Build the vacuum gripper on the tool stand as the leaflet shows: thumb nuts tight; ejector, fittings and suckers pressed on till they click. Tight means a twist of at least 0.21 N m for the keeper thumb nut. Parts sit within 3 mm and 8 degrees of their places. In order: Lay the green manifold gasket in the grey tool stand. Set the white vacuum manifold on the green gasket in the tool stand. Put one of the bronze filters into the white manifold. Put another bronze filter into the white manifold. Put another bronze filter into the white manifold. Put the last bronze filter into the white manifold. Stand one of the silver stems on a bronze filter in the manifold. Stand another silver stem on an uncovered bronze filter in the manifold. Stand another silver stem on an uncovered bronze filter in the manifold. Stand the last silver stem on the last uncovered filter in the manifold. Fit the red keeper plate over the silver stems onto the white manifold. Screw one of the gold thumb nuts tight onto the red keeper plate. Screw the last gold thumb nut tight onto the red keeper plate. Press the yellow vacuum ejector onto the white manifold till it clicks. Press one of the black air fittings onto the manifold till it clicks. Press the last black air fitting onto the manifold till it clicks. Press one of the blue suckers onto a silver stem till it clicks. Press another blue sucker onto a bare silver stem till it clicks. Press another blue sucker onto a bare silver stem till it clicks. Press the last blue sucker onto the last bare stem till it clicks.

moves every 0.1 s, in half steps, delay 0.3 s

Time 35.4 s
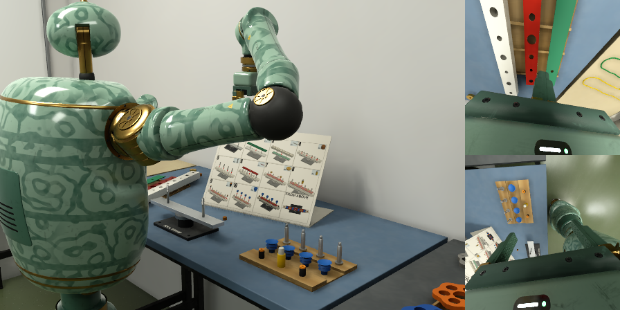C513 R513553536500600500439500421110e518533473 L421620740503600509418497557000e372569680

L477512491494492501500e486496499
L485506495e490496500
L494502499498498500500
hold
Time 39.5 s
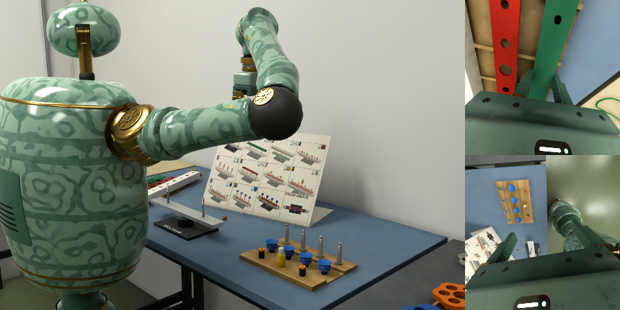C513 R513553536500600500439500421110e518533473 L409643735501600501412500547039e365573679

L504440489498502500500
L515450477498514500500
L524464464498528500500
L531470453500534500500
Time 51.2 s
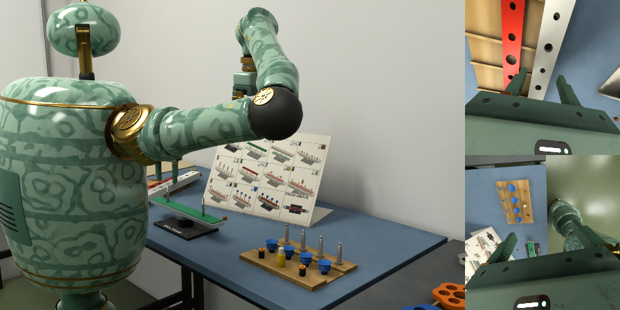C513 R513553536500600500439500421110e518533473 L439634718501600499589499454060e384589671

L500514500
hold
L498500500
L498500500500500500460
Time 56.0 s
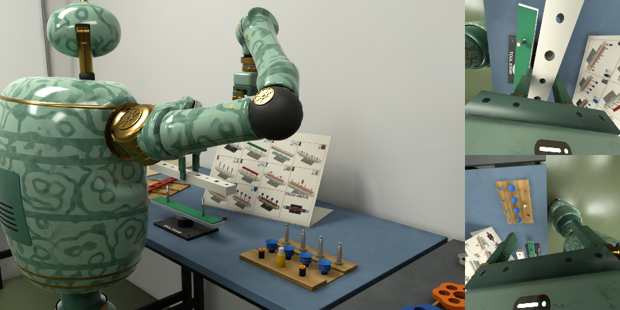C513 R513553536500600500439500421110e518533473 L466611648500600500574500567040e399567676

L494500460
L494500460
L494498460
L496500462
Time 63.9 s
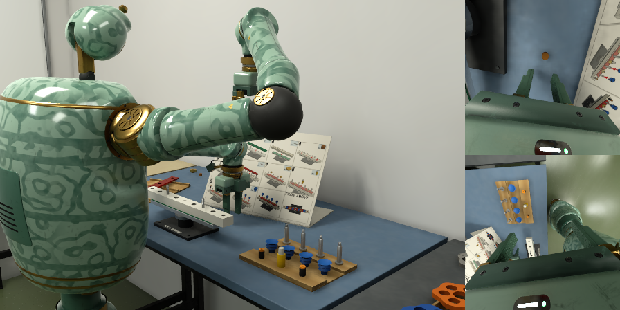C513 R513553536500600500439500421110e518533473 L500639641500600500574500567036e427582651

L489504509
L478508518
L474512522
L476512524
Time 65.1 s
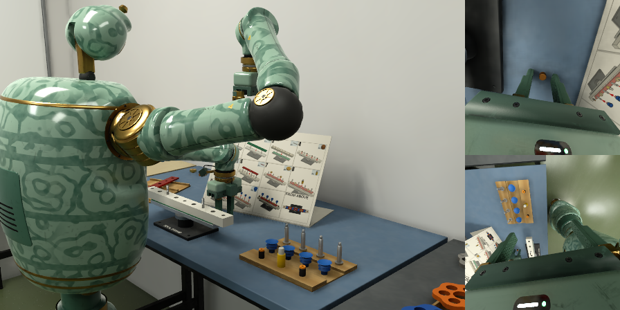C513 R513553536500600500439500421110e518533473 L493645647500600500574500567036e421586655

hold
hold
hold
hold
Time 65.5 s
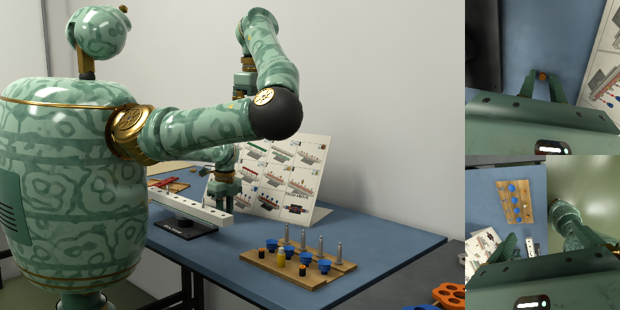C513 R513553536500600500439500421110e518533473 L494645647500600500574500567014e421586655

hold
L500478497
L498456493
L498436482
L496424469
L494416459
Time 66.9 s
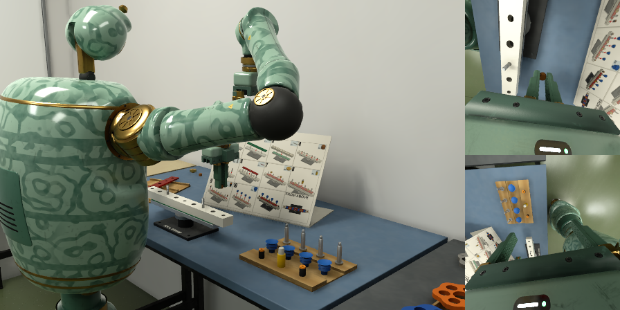C513 R513553536500600500439500421110e518533473 L491611626500600501574499567012e426567659

L493548445
L496552469
L497540489
L499522499
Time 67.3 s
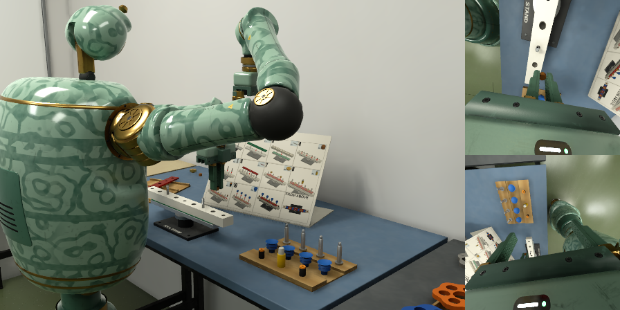C513 R513553536500600500439500421110e518533473 L488609608500600500574500567013e432564654

L499510501
hold
L499500499
hold
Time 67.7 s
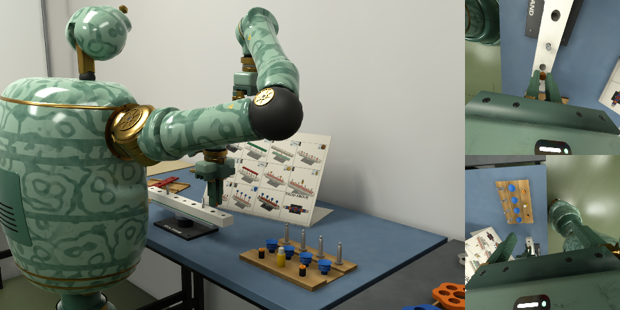C513 R513553536500600500439500421110e518533473 L487618604500600500574500567013e432571651

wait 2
L490508505
L485518508
L489518506499500499500
L496514504
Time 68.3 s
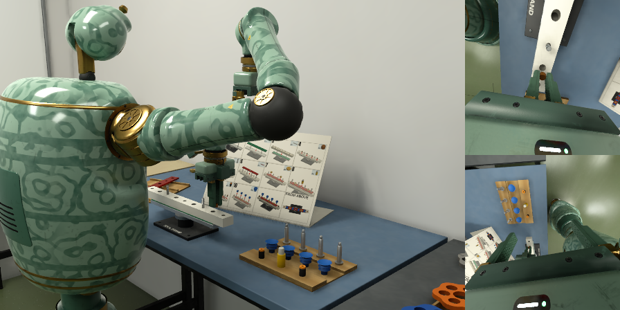C513 R513553536500600500439500421110e518533473 L487619604500600500574500567013e432571651

L499508501
L499504499
hold
L499500499
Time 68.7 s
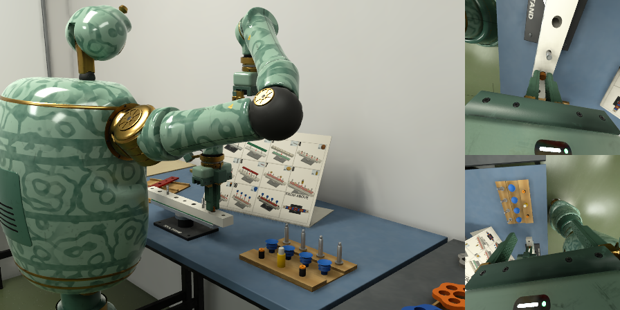C513 R513553536500600500439500421110e518533473 L485622605500600499574500567013e429574653

hold
hold
L500500500500500500513
hold
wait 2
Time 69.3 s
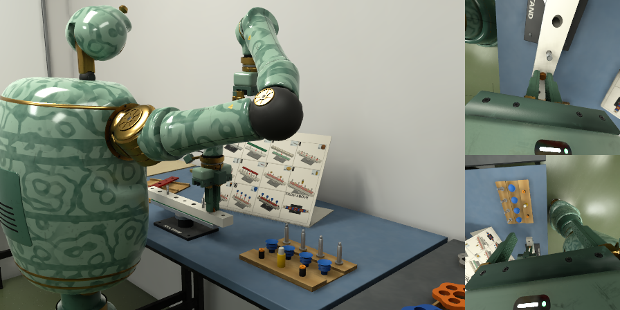C513 R513553536500600500439500421110e518533473 L485623605500600499574500567013e429575653

hold
hold
L499476499
L499454501500500500510
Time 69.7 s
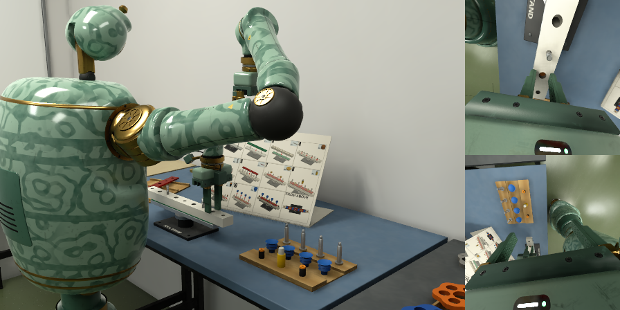C513 R513553536500600500439500421110e518533473 L485623605500600499574500567026e429575653

L496444513
L493444526e492464520
L484446550e476468535
L475456575e460472547
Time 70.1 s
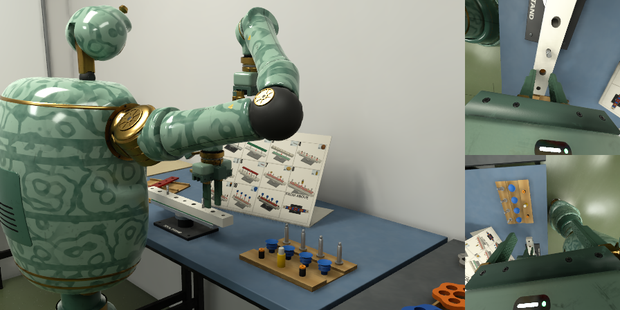C513 R513553536500600500439500421110e518533473 L485618605501600499574500567036e430571654

L471478590e450488549
L470504595e441508547
L470524595e437526540
L470534592501500501500e439532531
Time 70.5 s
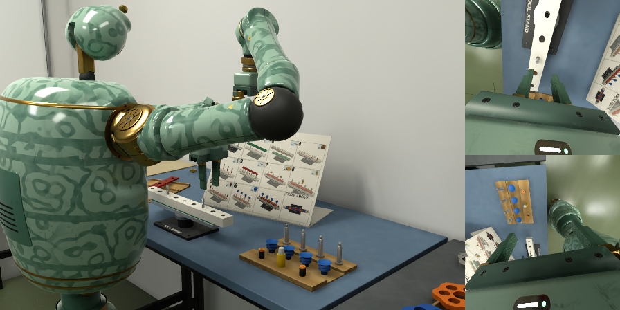C513 R513553536500600500439500421110e518533473 L482607616501600499574500567036e425564661

L470544589
L473554583
L477564576
L478572569
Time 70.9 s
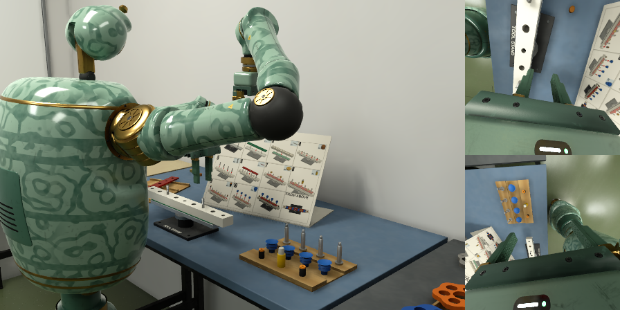C513 R513553536500600500439500421110e518533473 L476611637500600499574500567036e411568670

L480576560
L482574552
L489558533
L495542514
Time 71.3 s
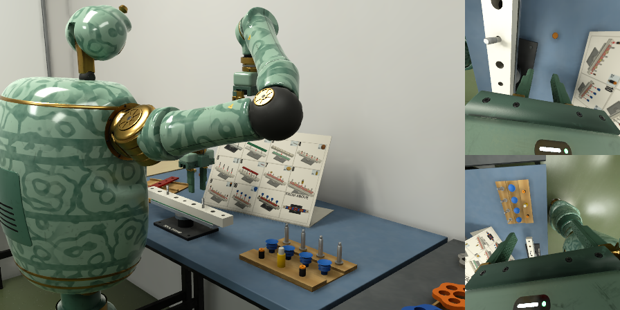C513 R513553536500600500439500421110e518533473 L471625654500600499574501567036e400578672

L499524504e498520490
L499510501
L500502500
hold
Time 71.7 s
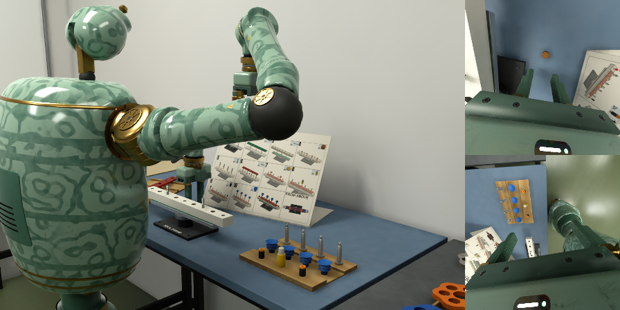C513 R513553536500600500439500421110e518533473 L468638662500600499574501567036e395585671

hold
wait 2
L489504509
L481508518
L477510522
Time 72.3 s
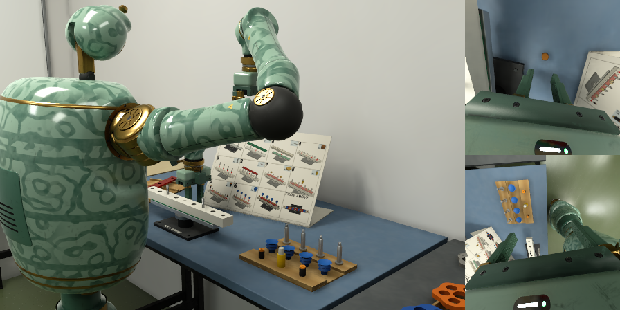C513 R513553536500600500439500421110e518533473 L468639662500600500574500567036e395587670

L475512521
L482516514
L490518508
L496512504
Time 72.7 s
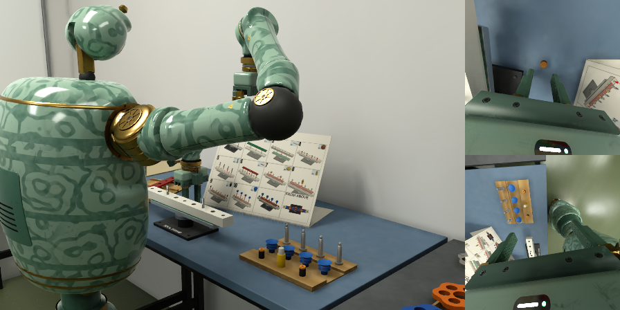C513 R513553536500600500439500421110e518533473 L465641666500600500574500567036e392587671

hold
L497502500
L499500499500500500464
hold
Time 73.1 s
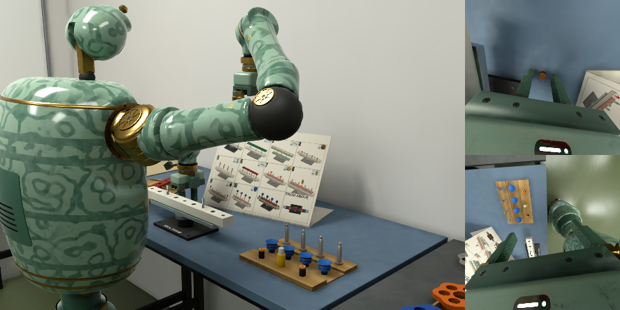C513 R513553536500600500439500421110e518533473 L463644668500600500574500567036e389588671

hold
L500500500
hold
hold
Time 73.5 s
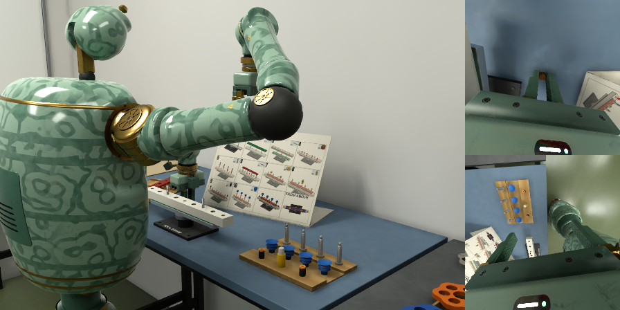C513 R513553536500600500439500421110e518533473 L462645668500600500574500567013e389589671

L500478497
L501454493
L503434479
L505420464
L509414451
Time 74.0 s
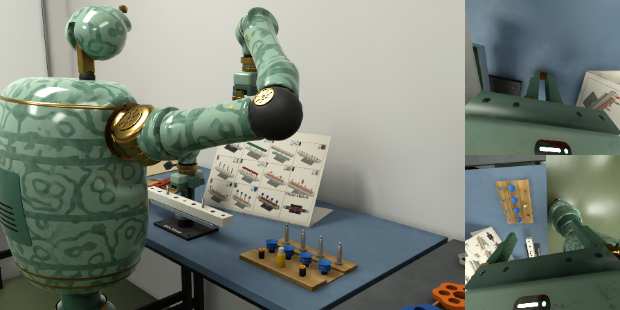C513 R513553536500600500439500421110e518533473 L463643668500600500574500567013e389588671

L512414443
L514420434
L515426424
L517434416
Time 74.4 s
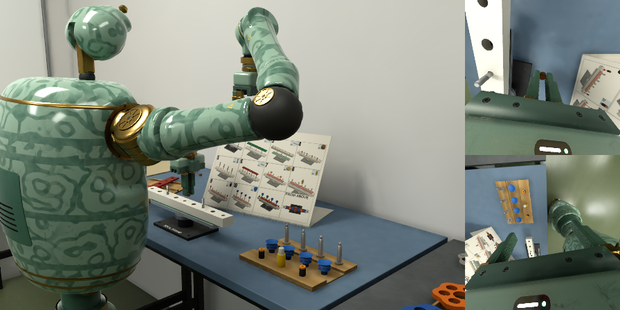C513 R513553536500600500439500421110e518533473 L464626661501600500574499567013e392579675

L519446409e559458486
L518470403e561476477
L518494403e560492470
L516526420
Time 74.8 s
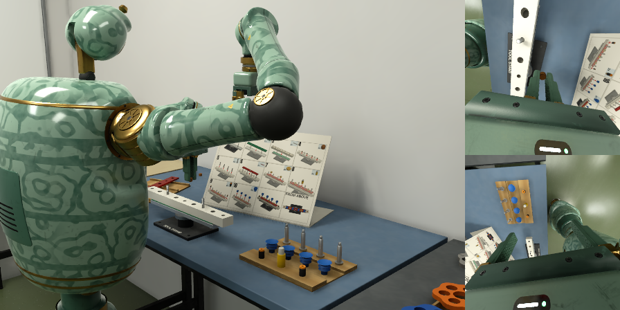C513 R513553536500600500439500421110e518533473 L467610645500600500574499567013e401567675

L511550440
L504552466
L501540487
L500526497
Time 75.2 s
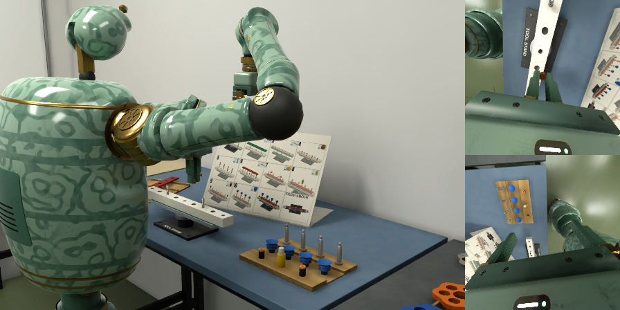C513 R513553536500600500439500421110e518533473 L471609625500600500574500567013e414565669

L499512499
hold
hold
hold
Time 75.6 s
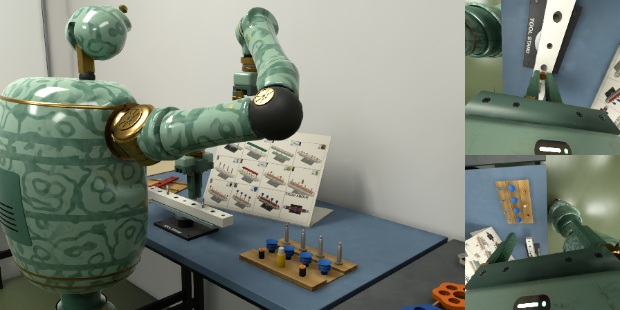C513 R513553536500600500439500421110e518533473 L472618620500600500574500567013e415572666

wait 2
L495506506
L491514513501500499500
L492516512
L496512504
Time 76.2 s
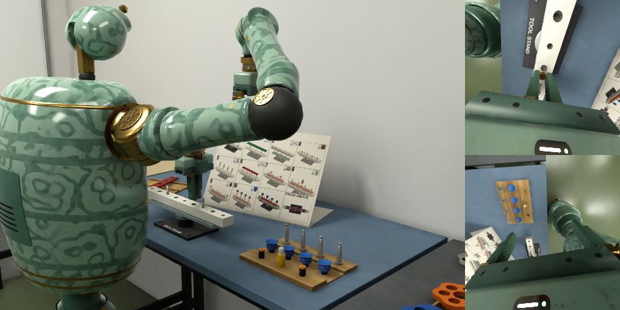C513 R513553536500600500439500421110e518533473 L472619620500600500574500567013e415572666

L499510499
L500510497
hold
hold
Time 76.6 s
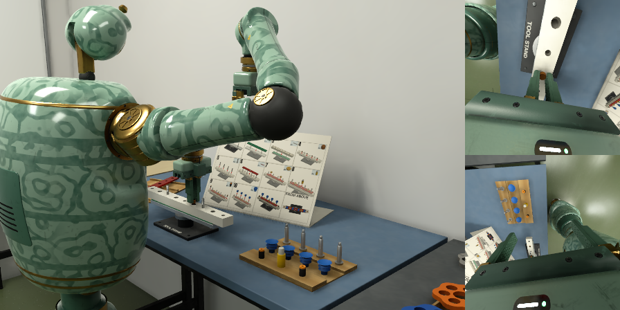C513 R513553536500600500439500421110e518533473 L470622622501600500574499567013e413575667

L499500501
hold
hold
hold
L499500501500500500513
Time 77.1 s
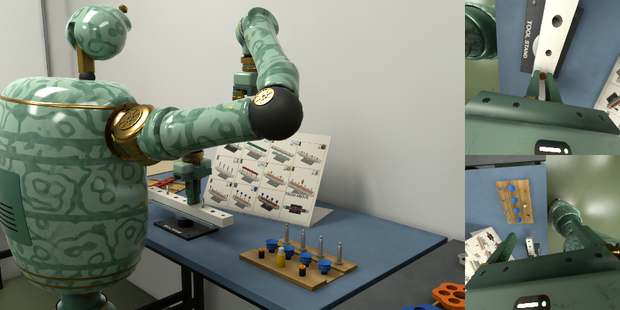C513 R513553536500600500439500421110e518533473 L470623622501600500574499567013e412576667

hold
hold
hold
L499500499
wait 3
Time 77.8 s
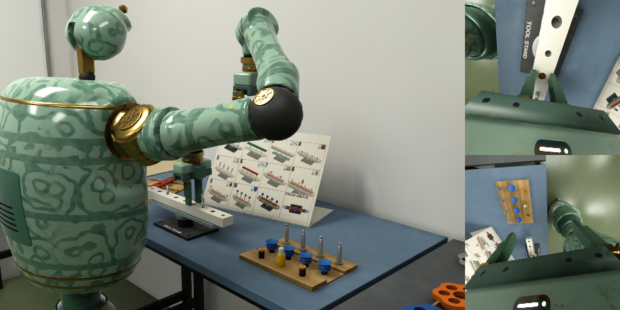C513 R513553536500600500439500421110e518533473 L470623622501600500574499567026e412576667

hold
L500476500e504488501
L499454501500500500510e506470508
L488444510e496462516
L477442522
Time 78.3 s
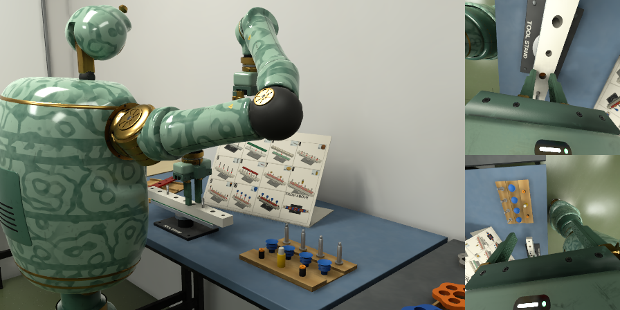C513 R513553536500600500439500421110e518533473 L470623622501600500574499567026e412576667

L457446542
L438456559
L428464570
L424474574e402484535
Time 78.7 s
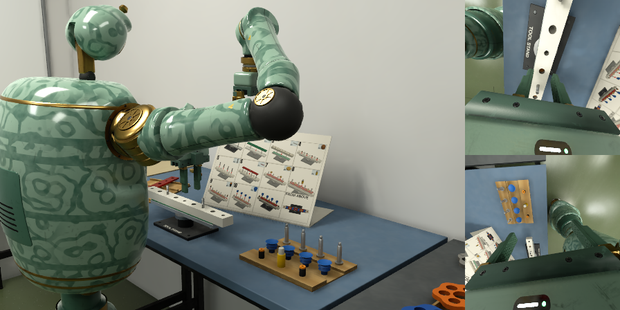C513 R513553536500600500439500421110e518533473 L469613624501600500574499567036e411568670

L423488576e398498526
L421502574e395504517
L421512574e391506509
L421516574500498503500e391508501
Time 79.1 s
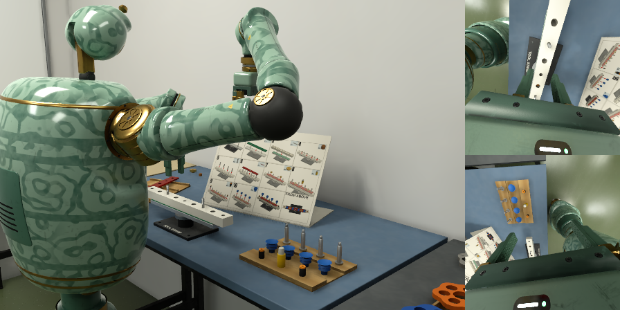C513 R513553536500600500439500421110e518533473 L453604639502600500574499567036e393562679

L421520574
L423524576
L425528573
L425534570
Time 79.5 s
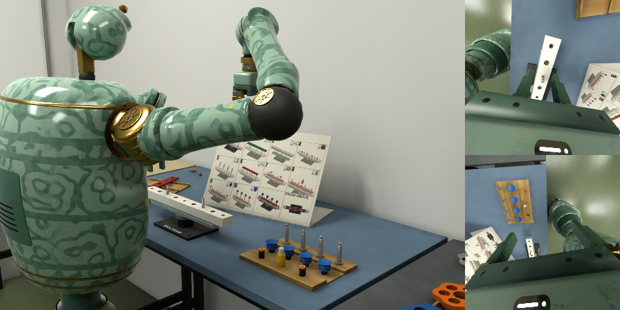C513 R513553536500600500439500421110e518533473 L437606656501600500574499567036e369563681

L428544567
L433552564
L438556559
L444556555
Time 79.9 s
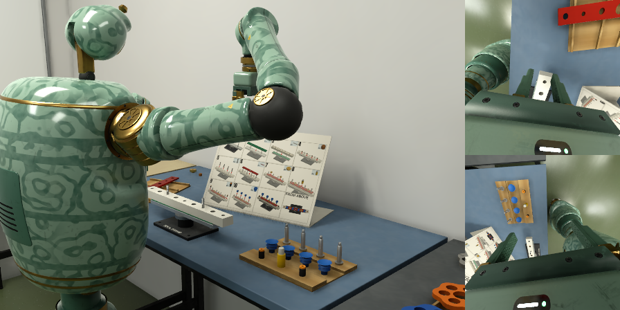C513 R513553536500600500439500421110e518533473 L420612672501600500574500568036e347563677

L457546542
L469532528
L484516515
hold
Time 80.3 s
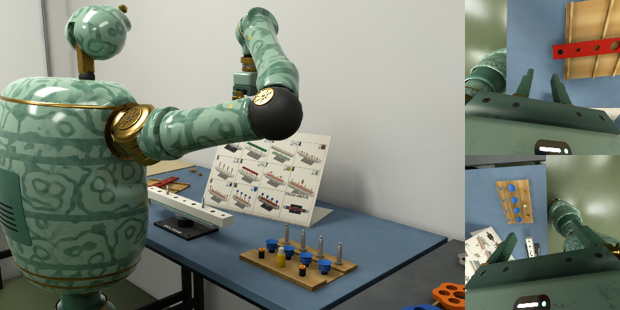C513 R513553536500600500439500421110e518533473 L408623684500600500574500568036e335561672

hold
hold
hold
hold
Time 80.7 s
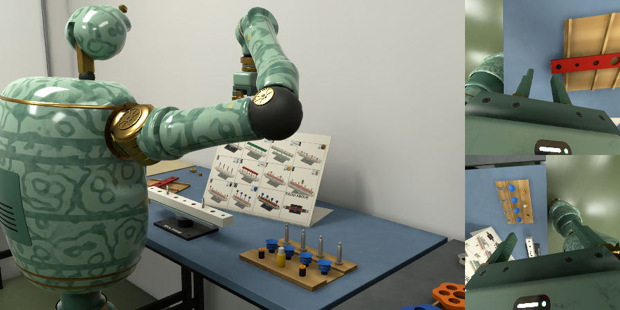C513 R513553536500600500439500421110e518533473 L402629689500600500574500568036e333560671

L503498500
hold
hold
L499500499
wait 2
B500503496
B500509489
B499515482
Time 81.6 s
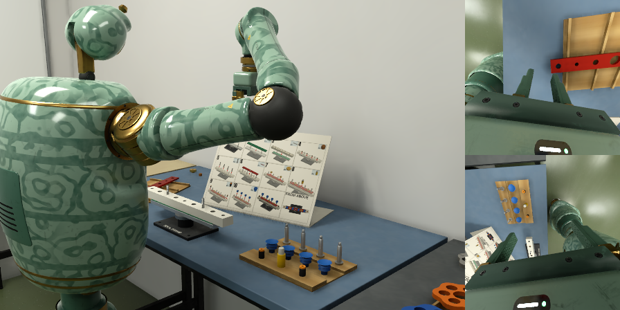C513 R513553536500600500439500421110e518533473 L403629689500600500573500568036e333560671

B499522475
B499528468
B499533461
B499537455
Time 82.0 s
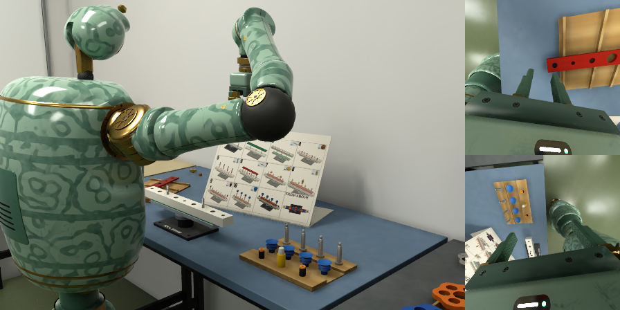C513 R510553535500600500437500422110e513533472 L405629692500600500576500565036e334560676

B499542449
B499546445
B500549442
B500551439
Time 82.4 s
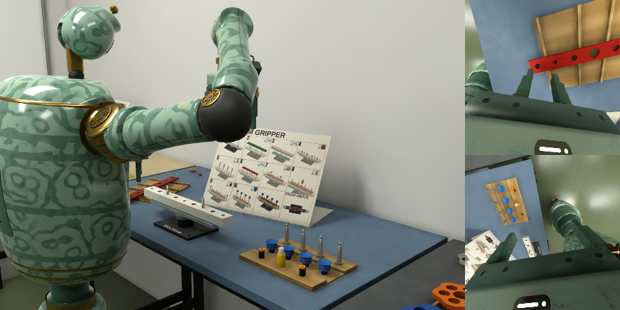C513 R498553533500600500428500430110e493533470 L411629701500600500583500556036e340560693

B500553437
B500554436
B499554436
B499553437
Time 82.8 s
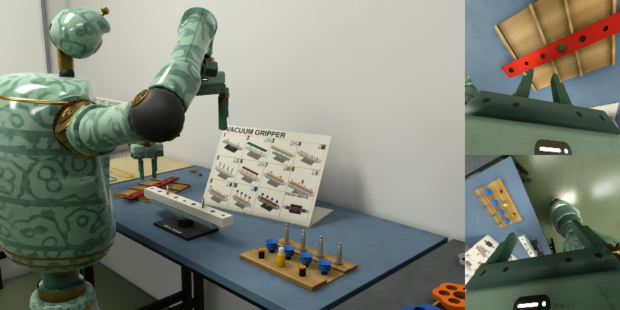C513 R479553533500600500417500444110e464533471 L424629713500600500591500541036e352560718

B500551439
B500549442
B499546445
B499542449
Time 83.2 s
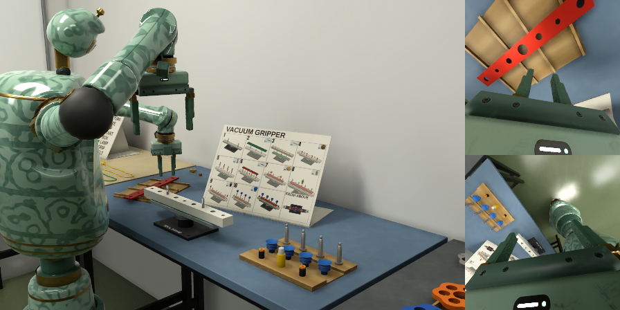C513 R459552537500600500408500462110e432533479 L440629724500600500598500522036e371560743

B499538455
B499533461
B500528467
B500522475
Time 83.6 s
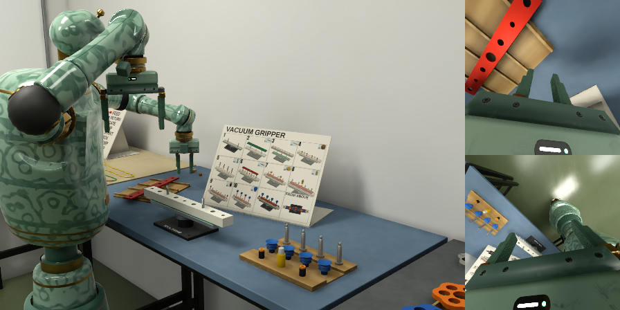C513 R442552543500600500402500478110e406533490 L456629731500600500600500505036e391560761

B499515482
B499509489
hold
hold
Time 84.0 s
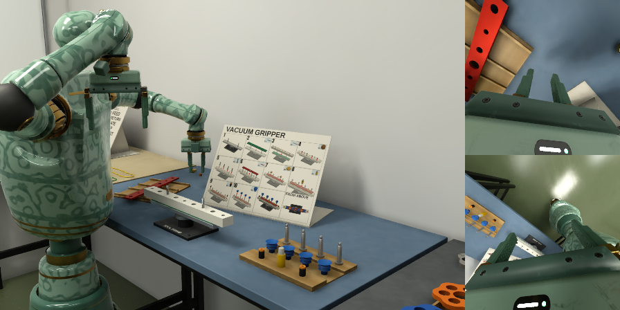C513 R433552548500600500401500488110e391533500 L466629734500600500600500495036e404560771

hold
hold
hold
E504500
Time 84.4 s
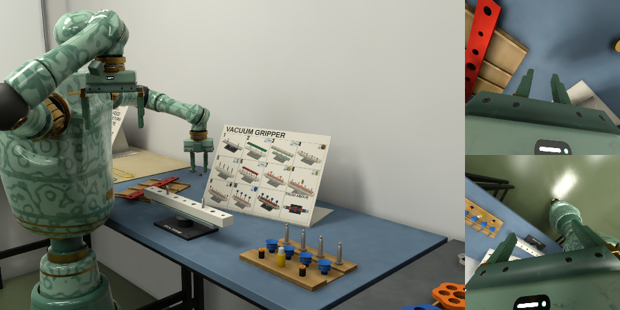C513 R431553549500600500401500490110e389533502 L468629734500600500600500493036e407560772

E523500
E551500
E575500
E581500
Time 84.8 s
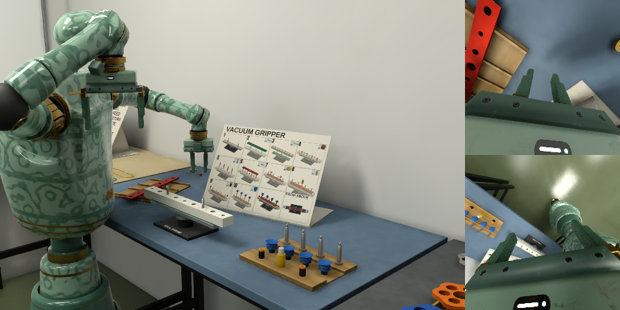C513 R431553549500600500401500490110e389533502 L468629734500600500600500493036e407560772

E564500
hold
hold
hold
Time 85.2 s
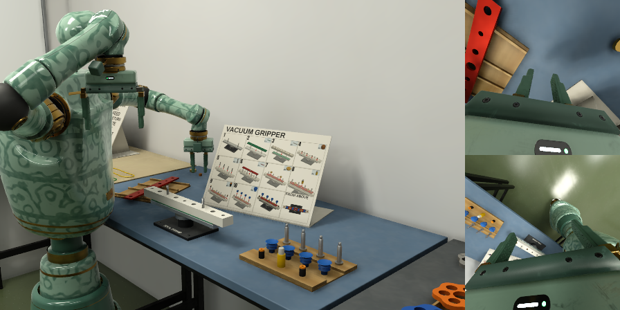C513 R432553549500600500401500490110e389533502 L468629734500600500600500493036e407560772

hold
hold
hold
hold
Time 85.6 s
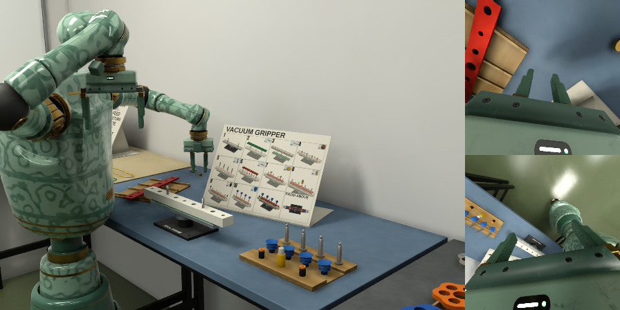C513 R432553549500600500401500490110e389533502 L468629734500600500600500493036e407560772

L499502523
L496506549
L494510574500498500500
L495514591
L494516599
L493516603500498500500
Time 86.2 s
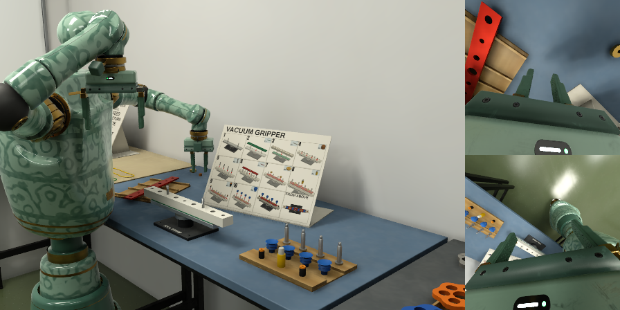C513 R432553549500600500401500490110e389533502 L468630739500600500600500493036e405558773

L494514599
L495514591
L496518564
L497524535
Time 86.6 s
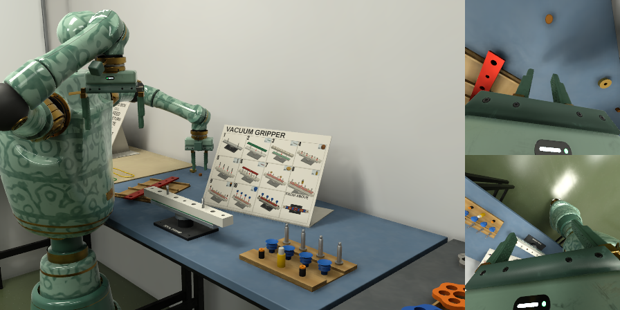C513 R432553549500600500401500490110e389533502 L467634760500600499600500494036e399554774

L499518515
L500506506503498499500
hold
hold
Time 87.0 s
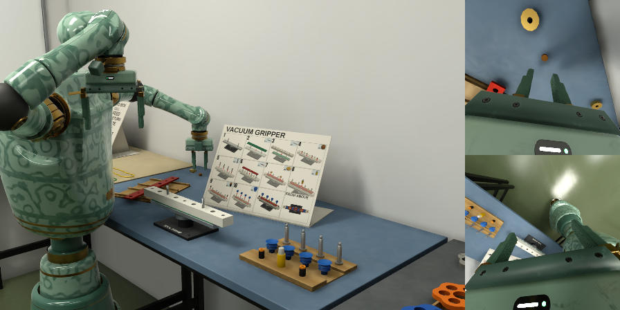C513 R431553549500600500401500490110e389533502 L466638775500600499600500494036e399554774

hold
hold
hold
L499508515
